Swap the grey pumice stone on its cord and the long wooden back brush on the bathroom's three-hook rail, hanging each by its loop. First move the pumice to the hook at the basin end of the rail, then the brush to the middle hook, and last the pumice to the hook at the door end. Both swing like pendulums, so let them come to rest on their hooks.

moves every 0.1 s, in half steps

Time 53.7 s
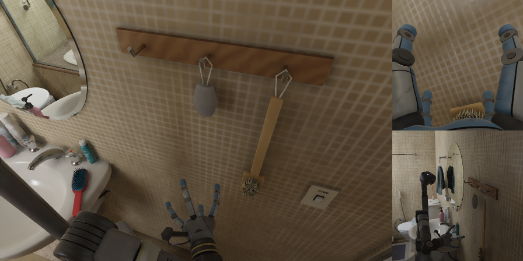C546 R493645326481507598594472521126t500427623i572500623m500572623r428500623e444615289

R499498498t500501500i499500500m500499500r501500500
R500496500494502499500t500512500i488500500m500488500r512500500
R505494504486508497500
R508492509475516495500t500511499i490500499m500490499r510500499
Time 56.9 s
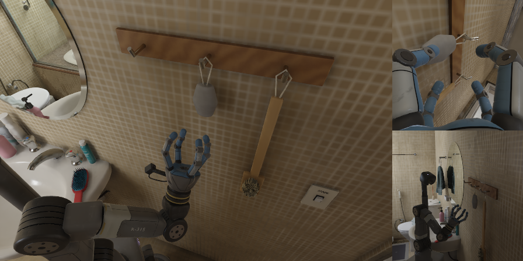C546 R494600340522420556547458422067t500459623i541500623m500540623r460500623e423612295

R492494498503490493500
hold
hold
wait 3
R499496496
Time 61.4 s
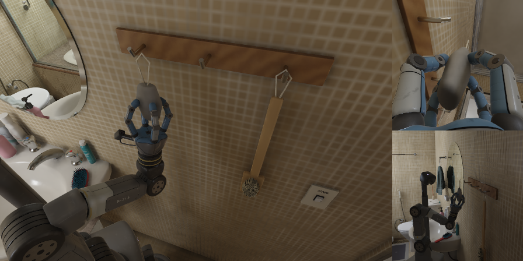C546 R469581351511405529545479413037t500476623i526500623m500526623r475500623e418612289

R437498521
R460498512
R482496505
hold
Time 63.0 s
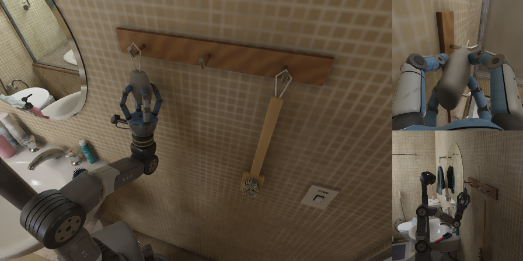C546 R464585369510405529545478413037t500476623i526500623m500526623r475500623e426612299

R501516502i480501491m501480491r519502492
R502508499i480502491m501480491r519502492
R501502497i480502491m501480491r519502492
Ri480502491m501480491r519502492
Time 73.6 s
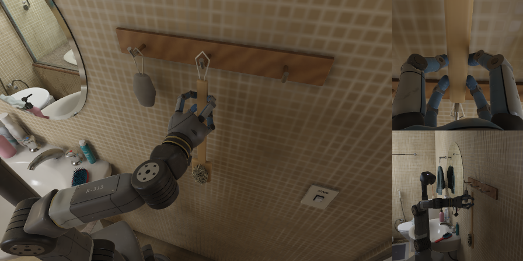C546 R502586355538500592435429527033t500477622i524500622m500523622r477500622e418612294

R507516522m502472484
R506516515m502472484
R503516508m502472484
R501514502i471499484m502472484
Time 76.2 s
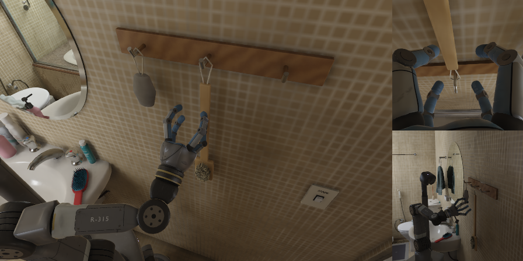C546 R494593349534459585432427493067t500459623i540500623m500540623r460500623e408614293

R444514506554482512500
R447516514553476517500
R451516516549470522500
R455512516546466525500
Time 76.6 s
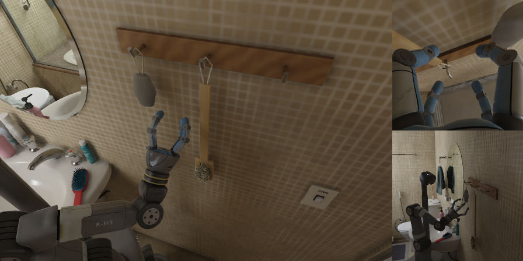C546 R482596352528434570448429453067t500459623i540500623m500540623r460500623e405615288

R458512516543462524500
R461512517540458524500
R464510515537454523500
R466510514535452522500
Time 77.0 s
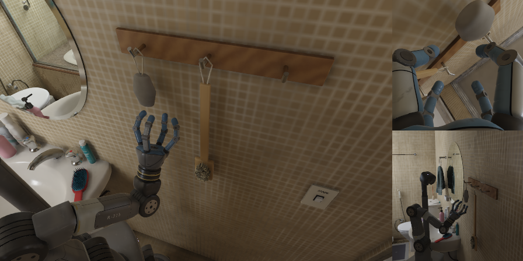C546 R473598356522420555481441422067t500459623i540500623m500540623r460500623e412613287

R466510514532450522500
R467508512529448521500
R469508511528448520500
R471508510526450516500
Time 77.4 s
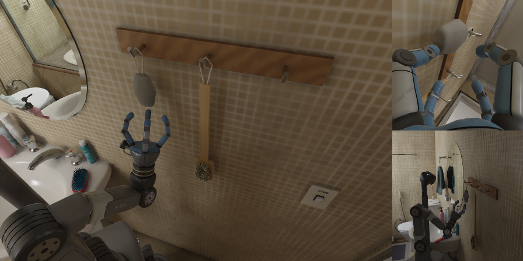C546 R466600358517412544523460411067t500459623i540500623m500540623r460500623e419612290

R474506508519454514500
R482502505514466510500
R488500501509478506500
R494500499504490502500
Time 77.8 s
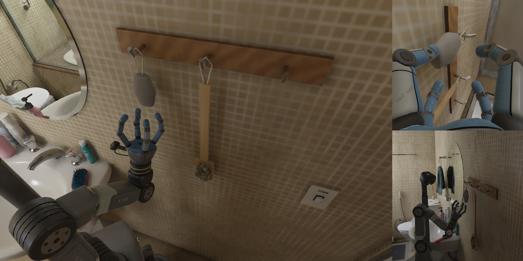C546 R462601360514409539545471416067t500459623i540500623m500540623r460500623e423612294

hold
hold
R501498497500500500500
R501498502
R504494517
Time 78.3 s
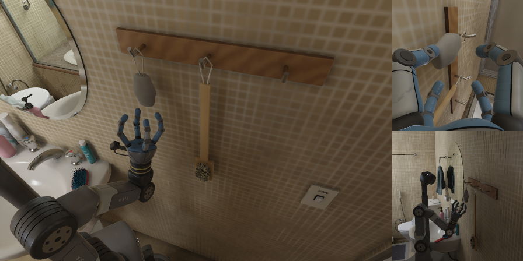C546 R462601361513409539545471416067t500459623i540500623m500540623r460500623e423612294

R507490532
R510478539
R509464538503500501500
R504454524508500497500
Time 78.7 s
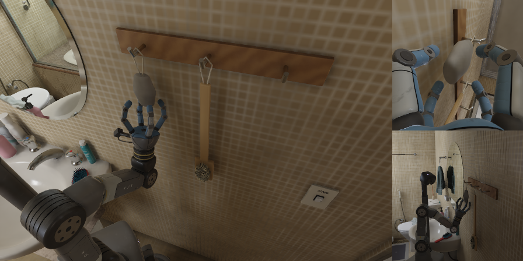C546 R464596369513408537545472415067t500459623i540500623m500540623r460500623e426612299

R503452508511500495500t500506500i494500500m500494500r506500500
R501458502512500497500t500512500i488500500m500488500r512500500
R500468500511500498500t500512500i488500500m500488500r512500500
R501482497506500498500t500512500i488500500m500487500r512500500
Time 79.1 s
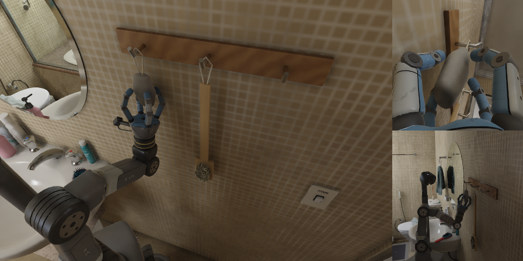C546 R464588370511405530544478413049t500469623i532500623m500532623r468500623e427612301

Rt500512500i488500500m500487500r513500500
Rt500512500i488500500m500487500r513500500
Rt500503498i495500497m500494497r506500497
Rt500507495i487500493m500486492r513500493
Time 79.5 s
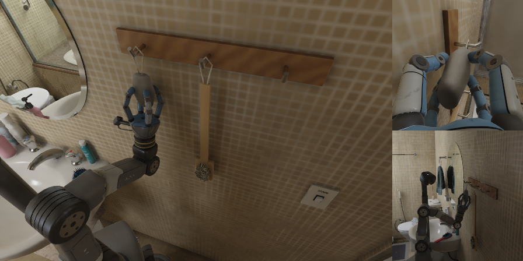C546 R464588370510405529544478413039t500474624i527500624m500527625r474500625e427612301

Rt500513492i479500489m500479488r520500489
hold
Rm500480491
R501498497
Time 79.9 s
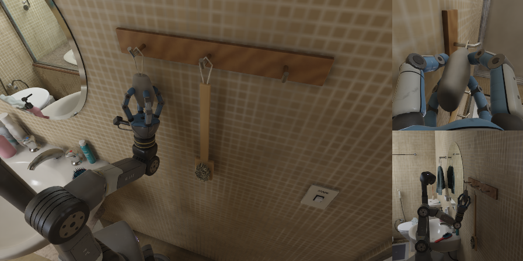C546 R464587370510405529544478413037t500475622i526500623m500526623r475500623e427612301

R501486497t500512495
R498474494
R493468478
R487470463
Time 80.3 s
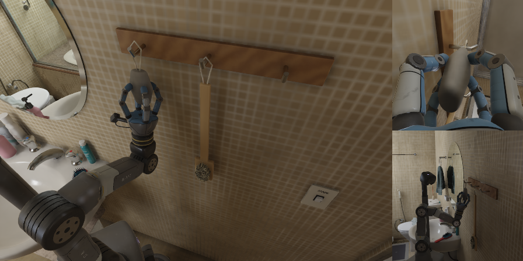C546 R463582368510405529544478413037t500476622i526500623m500526623r475500623e425612298

R484480448
R484490441
R494494444
R507496454
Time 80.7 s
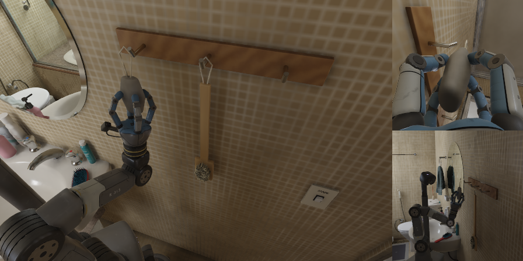C546 R461581356511405530544478413037t500476622i526500623m500526623r475500623e419612288

R533498463
R556498469
R578498469
R592498464
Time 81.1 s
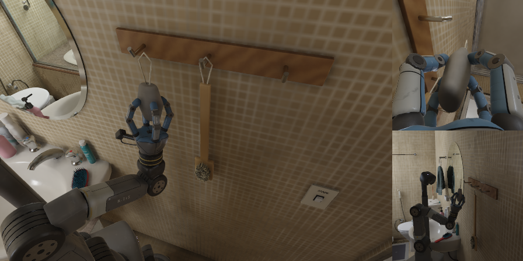C546 R475581349510405530544478413037t500476622i526500623m500526623r475500623e419612291

R598498463
R600498462500500500500
R600498462
R598500463
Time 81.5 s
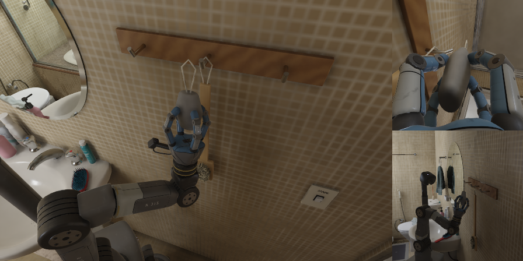C546 R497581342510405530544477413037t500476622i526500623m500526623r475500623e430612298

R598500463
R598498463
R598498463
R596500464
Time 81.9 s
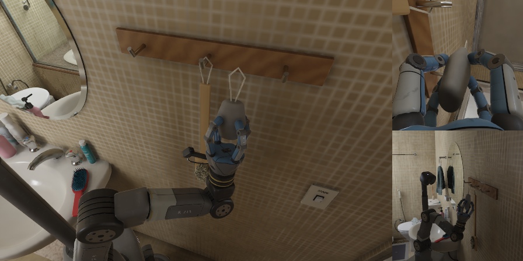C546 R519581334510405530544477413037t500476622i526500623m500526623r475500623e447616301

R589500467
R576498470
R555498477
R533498485
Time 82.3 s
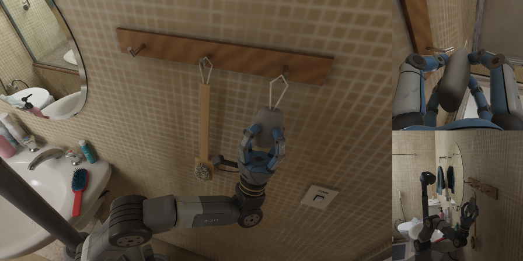C546 R534581329510405530544478413037t500476622i526500623m500526623r475500623e461623301

R513498491
hold
hold
Ri480501491m501480491r518501492
Ri480501491m501480491r518501492
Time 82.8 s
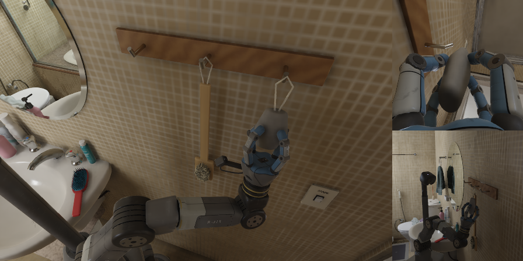C546 R535581328511405529544478413037t500476622i526500623m500526623r475500623e462624301

R499496506i480501491m501480491r518501492
R503494519i480501491m501480491r519501492
R508496533i480501491m501480491r519501492
R509498542i480501491m502480491r519501492
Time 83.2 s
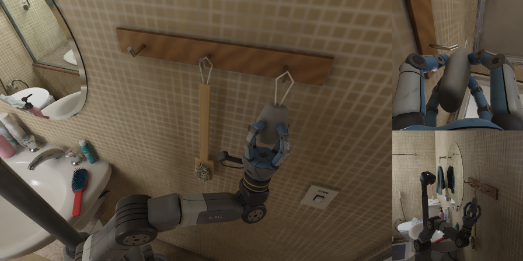C546 R536580333511405529544478413037t500476622i526500623m500526623r475500623e464626303

R511504541i480501491m502480491r518501492
R509510535i480501491m502480491r518501492
R508514526i480501491m502480491r519501492
R505518518i480501491m502480491r519501492
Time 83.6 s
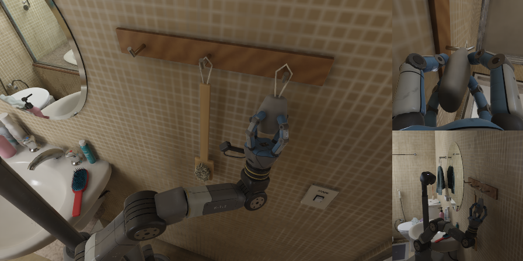C546 R539583341511405529544478413036t500476622i526500623m500526623r475500623e467629307

R503518512i480501491m502480491r519501492
R502516506i480501491m502480491r518501492
R500512500i480501491m502480491r518501492
Ri480501491m502480491r518501492
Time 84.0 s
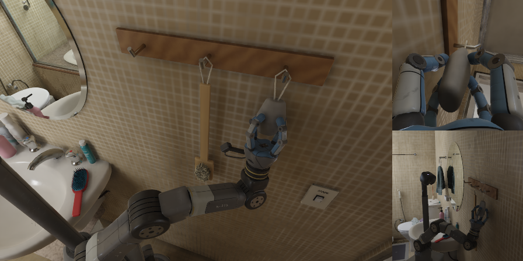C546 R540587343511405529544478413037t500476622i526500623m500526623r475500623e469630308

Ri480501491m502480491r518501492
Ri480501491m502480491r518501492
Ri480501491m502480491r518501492
R500500500t500506498i490501496m501489496r510501497
R505502504t500501500i499500500m500499500r501500500
R507502503t500498500i502500500m500502500r498500500
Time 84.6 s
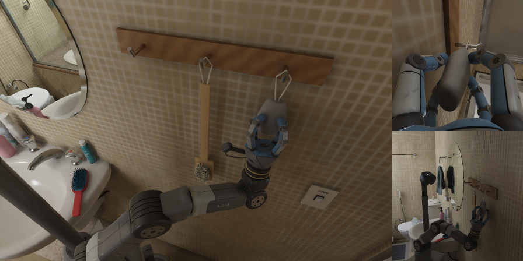C546 R540587344511405529544478413039t500474623i527500623m500527623r473500623e469631308

Rt500496500i504500500m500504500r496500500
Rt500489500i510500500m500510500r490500500
Rt500489500i511500500m500511500r489500500
Rt500493500i507500500m500507500r493500500
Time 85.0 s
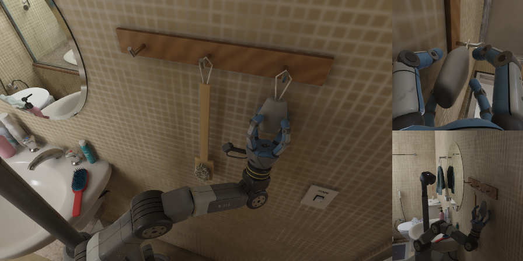C546 R541587344511405529544478413059t500464623i536500623m500536623r464500623e470632309

Ri502500500
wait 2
R498504497497500499500t500496500i503500500m500503500r496500500
R498516497492500503500
R498530494485500506500t500497500r497500500
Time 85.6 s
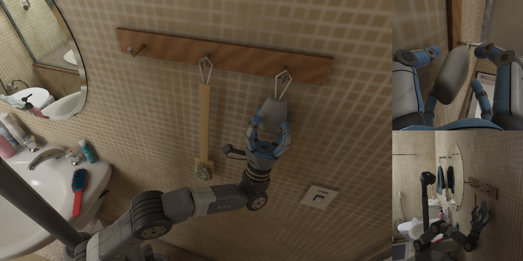C546 R541589344511406532545476414065t500460623i539500623m500539623r461500623e469631308

R495542489480500506500i502500500
R491542480480500506500
R489530469481500508500
R482510452480500506500
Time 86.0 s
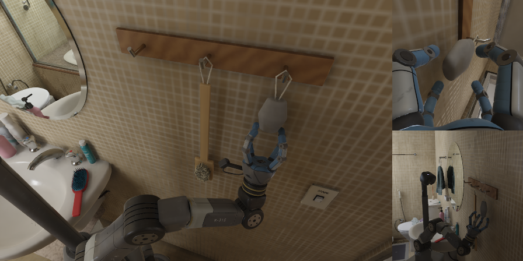C546 R540598340517412545546466418067t500460623i540500623m500540623r460500623e466627303

R476492432476500507500
R470482416474498508500
R467480411474498508500
R472482423480500506500t500488500i512500500m500512500r488500500
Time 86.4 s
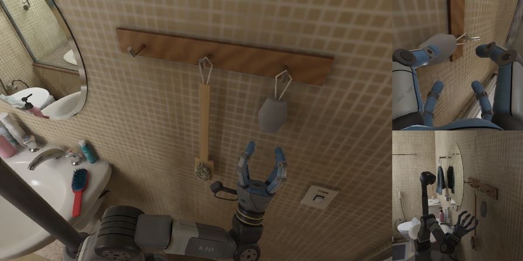C546 R534596324521424561549454426067t500459623i540500623m500540623r460500623e457621293

R480486446486500505500t500484500i516500500m500517500r484500500
R488492472
R495496489
R498498497500500500500
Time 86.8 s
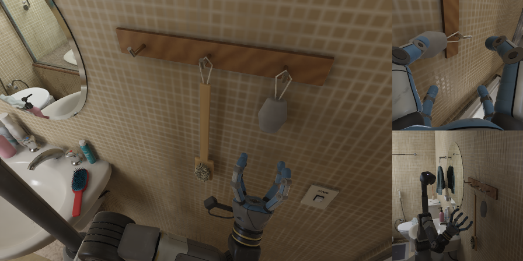C546 R531595317523428566550451429098t500444623i555500623m500556624r445500623e453619290

hold
Rr499500500
hold
hold
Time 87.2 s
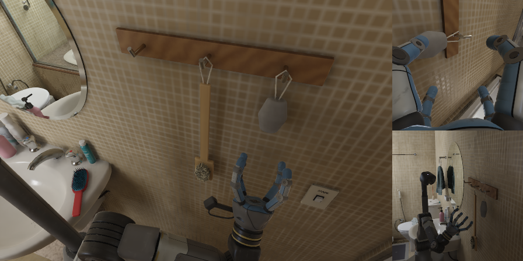C546 R531595317523428566550451429099t500444623i556500623m500557623r444500623e453619290

hold
hold
hold
hold
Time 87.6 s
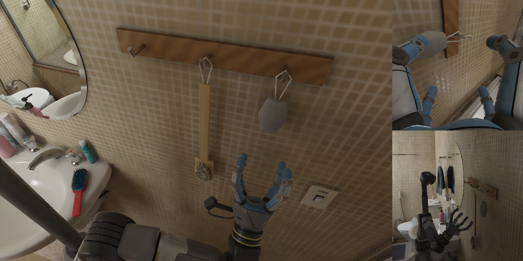C546 R531595317523428566550451429100t500444623i556500623m500557623r444500623e453619290

done
